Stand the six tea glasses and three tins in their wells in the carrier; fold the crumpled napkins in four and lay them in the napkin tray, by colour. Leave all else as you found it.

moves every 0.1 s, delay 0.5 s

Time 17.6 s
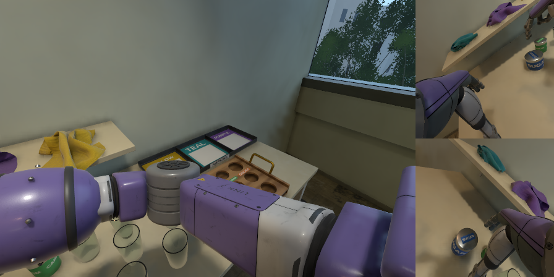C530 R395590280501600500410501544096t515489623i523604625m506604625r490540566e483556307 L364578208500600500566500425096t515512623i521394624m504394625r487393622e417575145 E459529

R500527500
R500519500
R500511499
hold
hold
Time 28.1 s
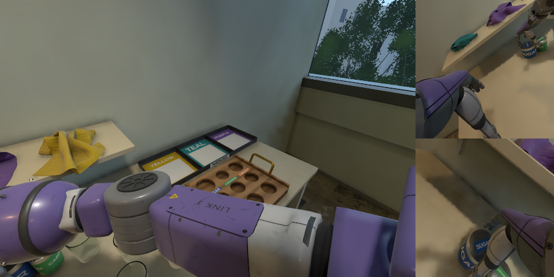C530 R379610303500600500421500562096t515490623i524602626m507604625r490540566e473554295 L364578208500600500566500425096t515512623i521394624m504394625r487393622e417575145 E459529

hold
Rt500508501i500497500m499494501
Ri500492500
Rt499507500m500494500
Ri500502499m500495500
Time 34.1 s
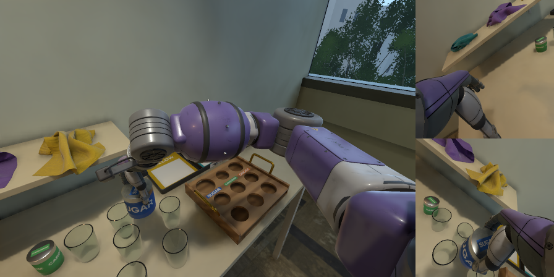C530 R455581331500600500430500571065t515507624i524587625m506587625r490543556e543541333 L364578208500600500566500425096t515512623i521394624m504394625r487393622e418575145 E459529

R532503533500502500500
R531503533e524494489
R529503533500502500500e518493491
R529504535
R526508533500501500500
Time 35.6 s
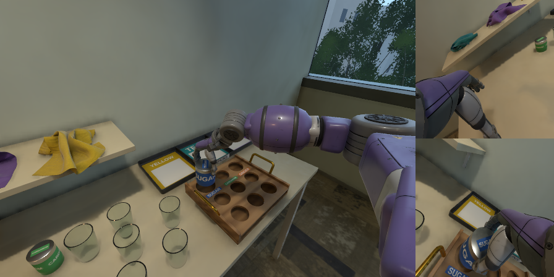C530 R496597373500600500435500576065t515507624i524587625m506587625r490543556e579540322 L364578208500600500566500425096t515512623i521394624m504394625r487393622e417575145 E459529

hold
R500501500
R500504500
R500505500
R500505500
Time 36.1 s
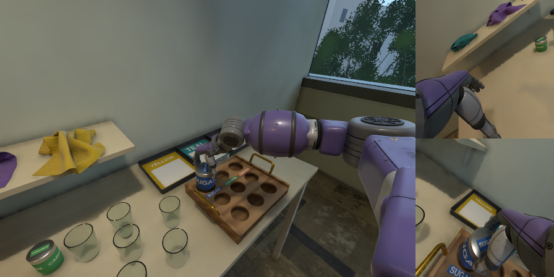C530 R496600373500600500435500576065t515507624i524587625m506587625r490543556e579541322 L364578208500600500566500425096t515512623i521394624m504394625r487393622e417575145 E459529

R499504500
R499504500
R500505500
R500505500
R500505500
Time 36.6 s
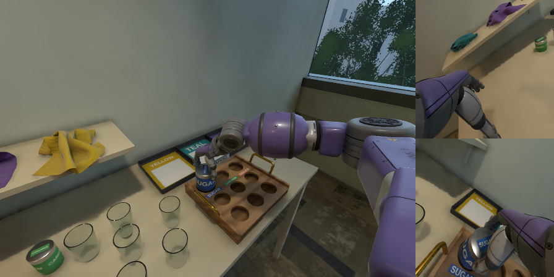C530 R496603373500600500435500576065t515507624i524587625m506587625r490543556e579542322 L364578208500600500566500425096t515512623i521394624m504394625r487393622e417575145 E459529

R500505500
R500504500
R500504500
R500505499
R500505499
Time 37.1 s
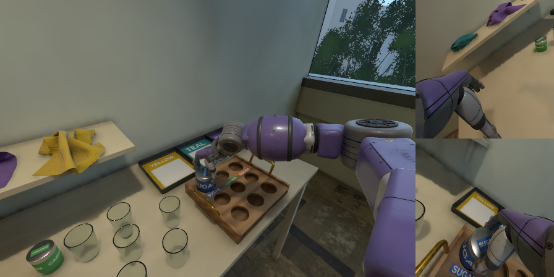C530 R496606373500600500435500576065t515507624i524587625m506587625r490543556e578542322 L364578208500600500566500425096t515512623i521394624m504394625r487393622e417575145 E459529

R501505500
R501505500
R500505500
R499505499
R500499499
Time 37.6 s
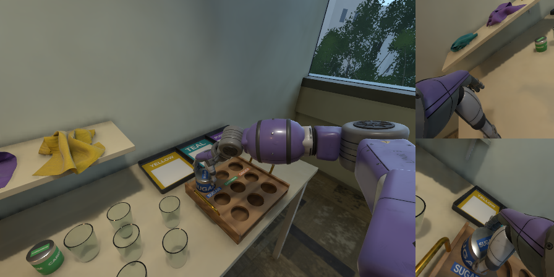C530 R495608373500600500435500576065t515507624i524587625m506587625r490543556e578543322 L364578208500600500566500425096t515512623i521394624m504394625r487393622e417575145 E459529

hold
hold
hold
hold
hold
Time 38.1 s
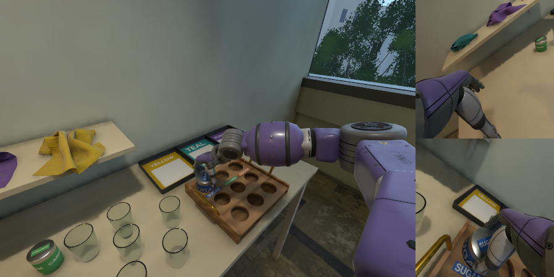C530 R496610372500600500435500576065t514506624i523587625m506587625r490543556e577544322 L364578208500600500566500425096t515512623i521394624m504394625r487393622e417575145 E459529

R500500500t501510500i500496500m500494499
R500501500t500502500i500499500m500499500
Rt500499500i500501500m500501500
Rt500499500i500502500m500502500
Rt500499500i500502500m500502500
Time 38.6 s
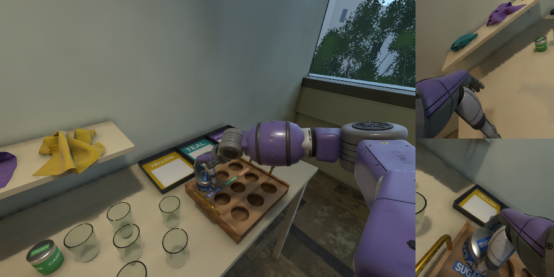C530 R496610372500600500435500576065t514506624i524586625m506587625r490543556e578544322 L364578208500600500566500425096t515512623i521394624m504394625r487393622e417575145 E459529

Rt500498500i500503500m500503500
Rt500494500i500507500m500506500r500499502
Rt500493500i500508500m500507500r500499505
Ri500505500r500499505
Rr500499505
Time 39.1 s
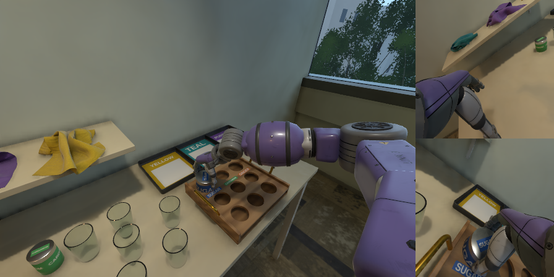C530 R496610372500600500435500576070t515504624i524588625m506589625r490543556e577544322 L364578208500600500566500425096t515512623i521394624m504394625r487393622e417575145 E459529

Rr500499505
Rr500499504
R500499500
R500491500
R500479500499499500500
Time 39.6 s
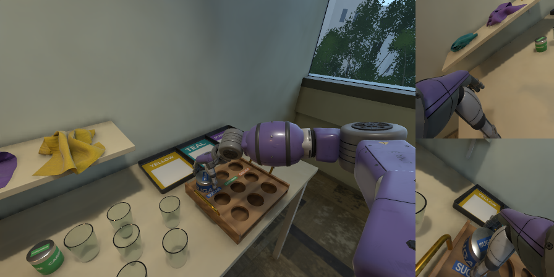C530 R496610372500600500435500576085t515496624i524597625m506596625r490542562e577544322 L364578208500600500566500425096t515512623i521394624m504394625r487393622e417575145 E459529

R499467499
R496461497500498500500t500501500
R486468489500498500500
R476478480500498500500
R468490474500498499500
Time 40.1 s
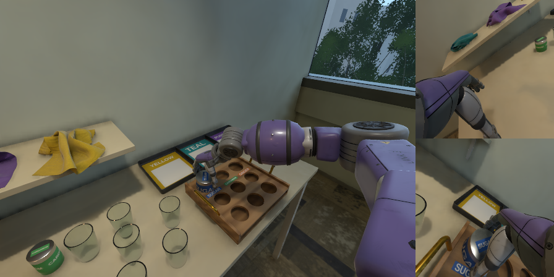C530 R496608372500600500435500576085t515496624i524597625m506596625r490541566e578543322 L364578208500600500566500425096t515512623i521394624m504394625r487393622e417575145 E459529

R465496472500498500500i500499500m500499500
R464499471500498500500e476504511
R464500471500498500500t500501500e474504511
R464500471500498500500e471505511
R465501469499498500500t500501500e469506510
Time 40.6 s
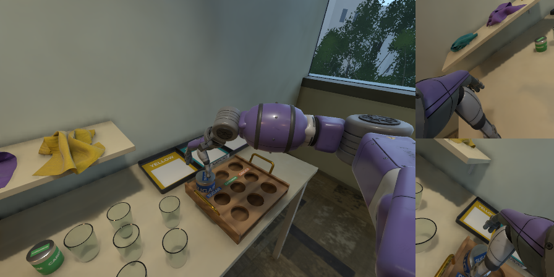C530 R488592366500600500432500573084t515497624i524597625m506597625r490541566e577541323 L364578208500600500566500425096t515512623i521394624m504394625r487393622e417575145 E459529

R465500470500498500500i500499500m500499500
R465501471500498500500t500501500i500499500m500499500
R465500470500498500500
R466499471500498500500t500501500
R465499470500497500500m500499500e461503502
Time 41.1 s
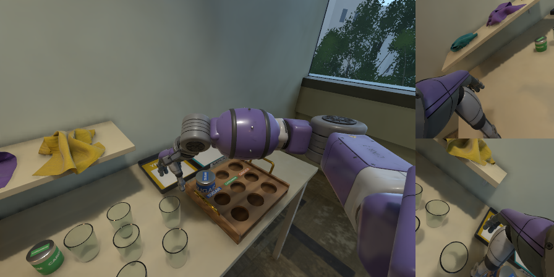C530 R467592348500600499429501571082t515498624i524596625m506596625r490541566e560544330 L364578208500600500566500425096t515512623i521394624m504394625r487393622e417575145 E459529

R466500471i500499500e461501500
R466501471500498500500e461502498
R465501471t500501500
R463501471500498500500m500499500
R462501473500498500500
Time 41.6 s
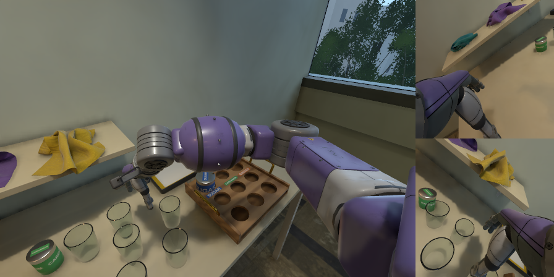C530 R447591332500600500426501567080t515500624i524595625m506595625r490541566e539547333 L364577208500600500566500425096t515512623i521394624m504394625r487393622e417575145 E459529

R461504475500498501500i500499500
R461507478500498501500t500501500e461502485
R460509482500498500500i500499500m500499500e462501483
R459510484500498500500e464502481
R459513489500498501500
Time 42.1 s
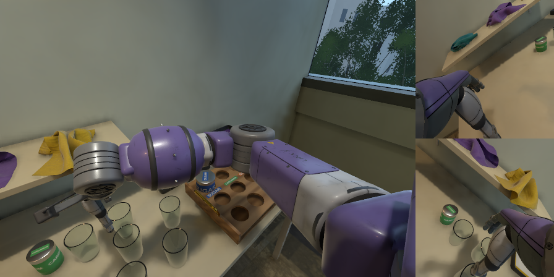C530 R430592318501600500424501565078t515501624i524594625m506594625r490541566e521549331 L364578208500600500566500425096t515512623i521394624m504394625r487393622e417575145 E459529

R459515495500498501500
R464519503
R473522511
R485525510
R495526505
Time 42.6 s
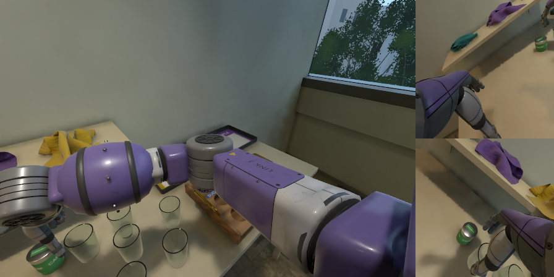C530 R408597307501600499422502562076t515501624i524593625m506593625r490541566e499550322 L364578208500600500566500425096t515512623i521394624m504394625r487393622e417575145 E459529

R500521502
R500516500
R500509500
hold
hold
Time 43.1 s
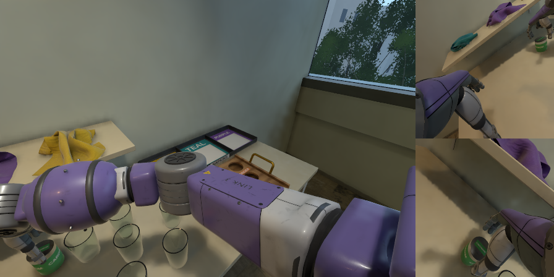C530 R393608309501600499421502561076t515501624i524593625m506593625r490541566e487555311 L364578208500600500566500425096t515512623i521394624m504394625r487393622e417575145 E459529

hold
Rt500505500i500495500m500495500
Rt500511500i500489500m500489500
Rt500512500i500488500m500488500
Rt500511500i500488500m500488500
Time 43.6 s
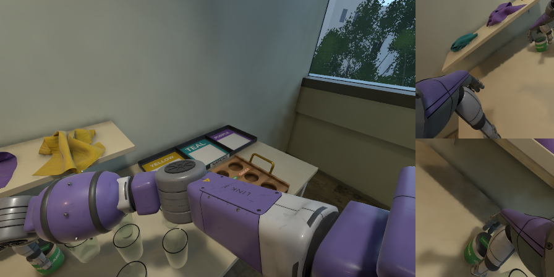C530 R393614310501600499421501561076t515501624i524593625m506593625r490541566e487558310 L364578208500600500566500425096t515512623i521394624m504394625r487393622e417575145 E459529

Rt500501500i500498500m500497500
Rt500504500i500498500m500498500
Rt500509499i500497500m500497499r500500497
Rt501515498i499493499m500493498
Rm500493498r500500497
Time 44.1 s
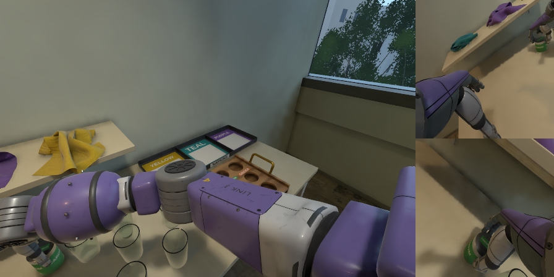C530 R393614310501600499421501561054t515512624i524581625m506581625r490541566e487558310 L364578208500600500566500425096t515512623i521394624m504394625r487393622e417575145 E459529

Rt501514498i499492499m500491498r500500497
hold
Rr500500497
Rr500501497
R500495499
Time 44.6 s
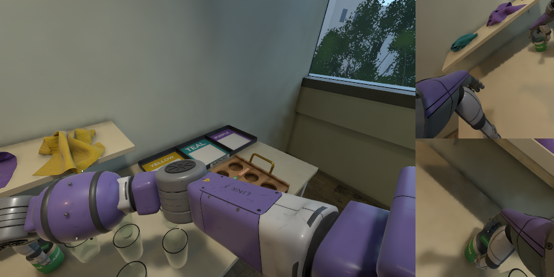C530 R393614310501600499421501561046t515517624i523577625m506578625r490541563e487558310 L364578208500600500566500425096t515512623i521394624m504394625r487393622e417575145 E459529

R500484499r500501498e499489504
R501473495500501500500
R505466488500502500500r500501498
R510463481
R515464476500501500500
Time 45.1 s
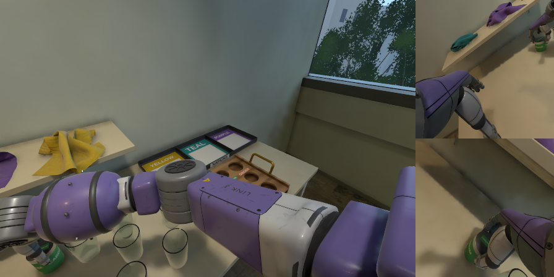C530 R393613310501600499421501561046t515516624i523576625m506577625r490542558e487558310 L364578208500600500566500425096t515512623i521394624m504394625r487393622e417575145 E459529

R522468478500502500500e507485510
R531472488
R538476500500502499500
R542482509
R543486516500501499500
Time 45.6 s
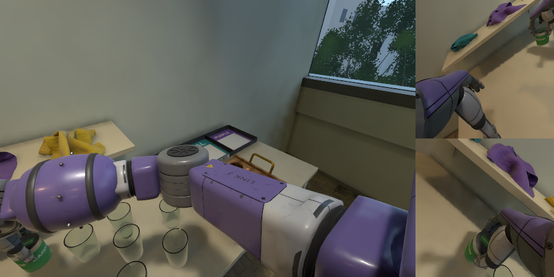C530 R397595302500600499423500563045t515516624i523576625m506577625r490543556e488551313 L364578208500600500566500425096t515512623i521394624m504394625r487393622e417575145 E459529

R541490521500502499500e538495521
R539494525e539496518
R539497529499501499500e543498516
R538500531499502499500e546499514
R537501531e544499510
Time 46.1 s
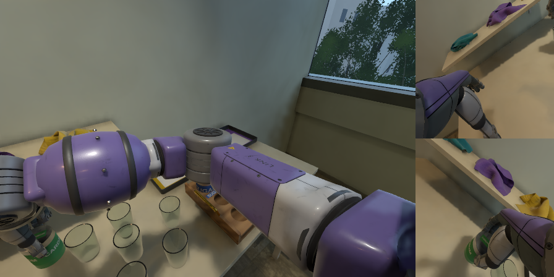C530 R415584301499600500424500565045t515516624i523576625m506577625r490543556e497547321 L364578208500600500566500425096t515512623i521394624m504394625r487393622e417575145 E459529

R537500532500502500500e545498507
R536500532
R536501532500501499500
R535501531500501499500
R536500531500502499500
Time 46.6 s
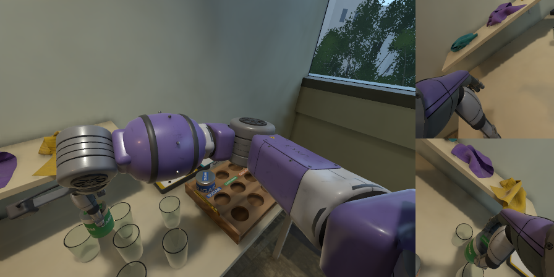C530 R438582318500600499427500568045t515516624i523576625m506577625r490543556e525545332 L364578208500600500566500425096t515512623i521394624m504394625r487393622e417575145 E459529

R536499531500502500500
R536499530500502500500t500514498i500494499m500493499e541493492
R537500531e540492490
R536500531500502500500e536492489
R536500530500502500500e532492488
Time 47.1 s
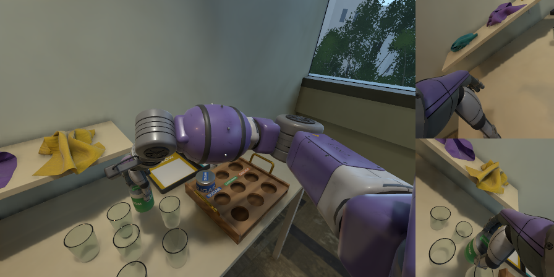C530 R456582333500600499428501570045t515516624i523576625m506577625r490543556e545545333 L364578208500600500566500425096t515512623i521394624m504394625r487393622e417575145 E459529

R535499530
R535500530500502500500
R535500531
R535500533501502500500
R534502533
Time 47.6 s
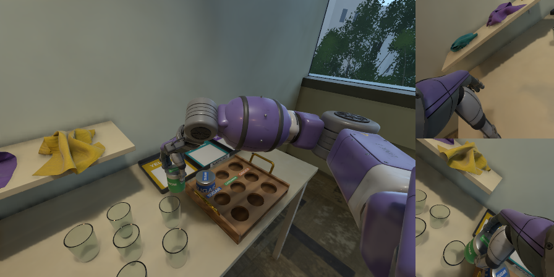C530 R478582352500600500431500572045t515516624i524576625m507577625r490543556e570540327 L364578208500600500566500425096t515512623i521394624m504394625r487393622e417575145 E459529

R534503535500502500500
R532503536500502500500
R530505537
R526511533501501500500
R519523523
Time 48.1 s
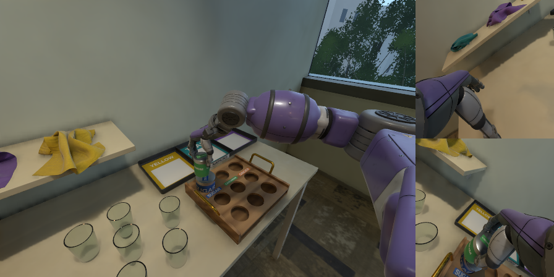C530 R497582369500600500433500574045t515516624i524576625m507577625r490543556e582538320 L364578208500600500566500425096t515512623i521394624m504394625r487393622e417575145 E459529

R511531513500501499500
R505531505
R501526501
R500519499
R500512499
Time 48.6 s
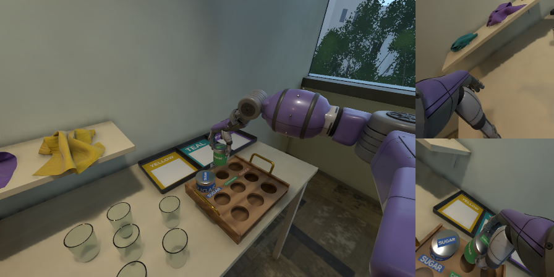C530 R512588386500600500434500575045t515516624i524576625m507577625r490543556e583538319 L364578208500600500566500425096t515512623i521394624m504394625r487393622e417575145 E459529

hold
hold
hold
R500501500
R499503499t502514498
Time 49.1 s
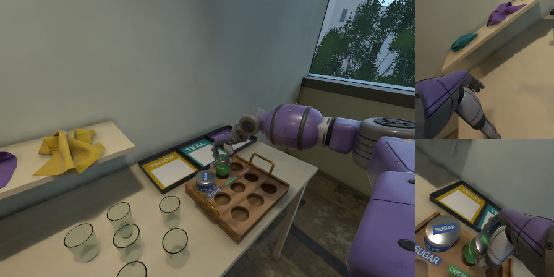C530 R513600388501600500435501576045t515516624i524576625m507577625r490543556e583541319 L364578208500600500566500425096t515512623i521394624m504394625r487393622e417575145 E459529

R499505499
R500505499
R500505500
R500505500
R500506500
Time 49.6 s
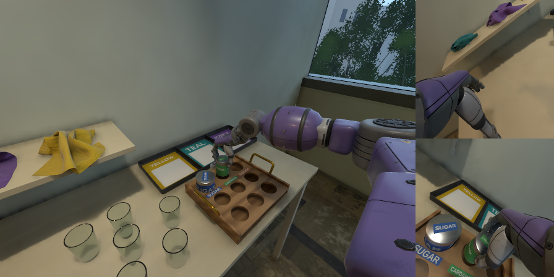C530 R513602387501600500435501576045t515516624i524576625m507577625r490543556e582541319 L364578208500600500566500425096t515512623i521394624m504394625r487393622e417575145 E459529

R501506500
R500506500
R500505500
R500505500
R500505500
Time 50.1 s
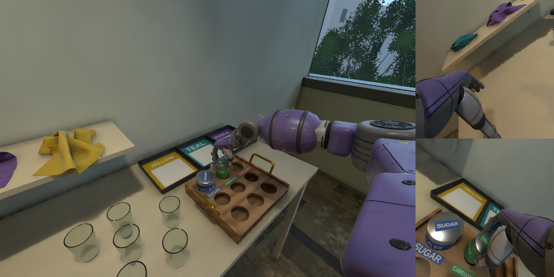C530 R513605387501600500435500576045t516516624i524576625m507577625r490543556e582542319 L364578208500600500566500425096t515512623i521394624m504394625r487393622e417575145 E459529

R499506500
R500506500e499498501
R500505500
R500504500
R500506499
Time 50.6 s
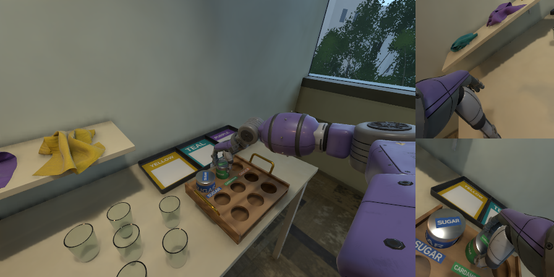C530 R513608387501600500435501576045t516516624i524576625m507577625r490543556e582543320 L364578208500600500566500425096t515512623i521394624m504394625r487393622e417575145 E459529

R500506500
R500505500
R500500500
hold
hold
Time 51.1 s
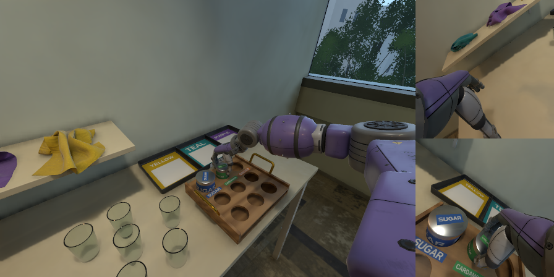C530 R513610387501600500435500576045t516516624i524576625m507577625r490543556e581542320 L364578208500600500566500425096t515512623i521394624m504394625r487393622e417575145 E459529

hold
hold
hold
Rt500512499m500494499
Rt500505500i500498500m500497500
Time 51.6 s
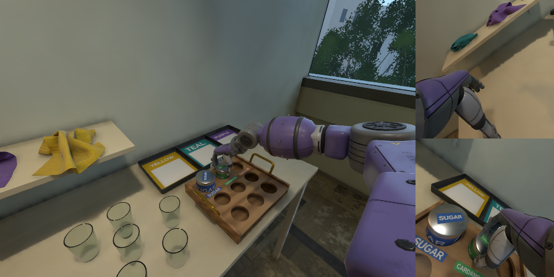C530 R513611387501600500435500576045t516516624i524576625m507577625r490543556e581543320 L364578208500600500566500425096t515512623i521394624m504394625r487393622e417575145 E459529

Rt500499500i500501500m500501500
hold
Rt500499500i500502500m500502500
Rt500498500i500502500m500502500
Rt500496500i500505500m500504500
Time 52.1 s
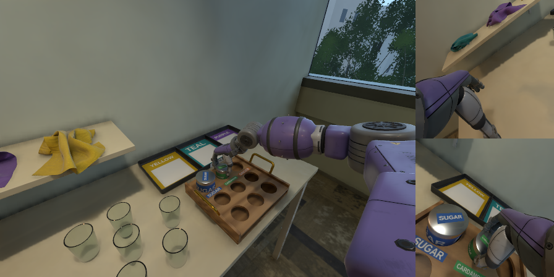C530 R513611387501600500435500576046t516516625i524576625m507577625r490543556e581543320 L364578208500600500566500425096t515512623i521394624m504394625r487393622e417575145 E459529

Rt500491500i500510500m500509500r500498505
Rr500499505
Rr500499506
Rt499499500r500499505
Rr500499505
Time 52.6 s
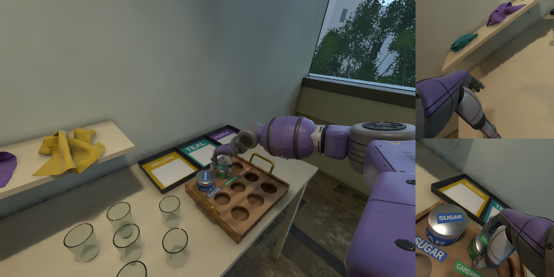C530 R513611387501600500435500576051t516513625i524579625m507580625r490543556e581543320 L364578208500600500566500425096t515512623i521394624m504394625r487393622e417575145 E459529

Ri499500500
hold
hold
R500489500500499501500
R500477500500498501500
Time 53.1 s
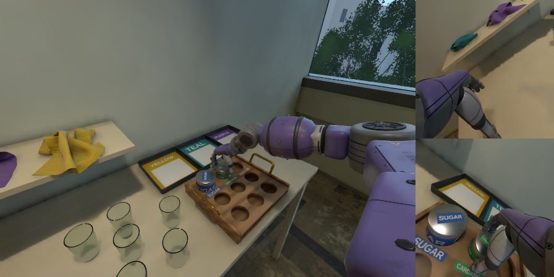C530 R513611387501600500435500576068t515505625i524588625m507588625r490540565e581543320 L364578208500600500566500425096t515512623i521394624m504394625r487393622e417575145 E459529

R500466499500497500500
R497459496500496500500t500499500i500501500m500501500
R489467485500496500500
R480477474500496500500m500501500
R474489468500496500500i500501500
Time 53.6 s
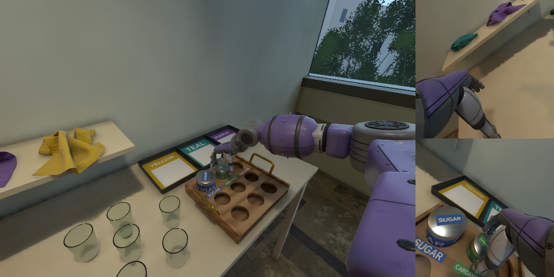C530 R513608387500600500434500575068t515505625i523588625m507588625r490540566e581542320 L364578208500600500566500425096t515512623i521394624m504394625r487393622e417575145 E459529

R471496465500496500500t500499500m500501500
R470500464499496500500i500501500
R469500464499496500500t500498500i500502500m500502500
R470500464500496500500
R471500463500496500500t500498500e487501508
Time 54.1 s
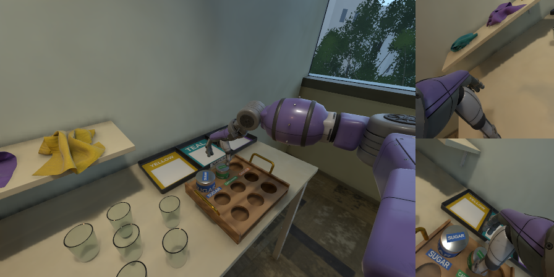C530 R507592379500600501429499570069t515505625i523589625m507589625r490540566e584539318 L364578208500600500566500425096t515512623i521394624m504394625r487393622e417575145 E459529

R470500463499496500500e485502509
R470499464499496500500i500501500m500501500
R470500463500495500500t500499500
R470500462500495500500t500498500i500502500m500502500
R470500463499496500500i500501500
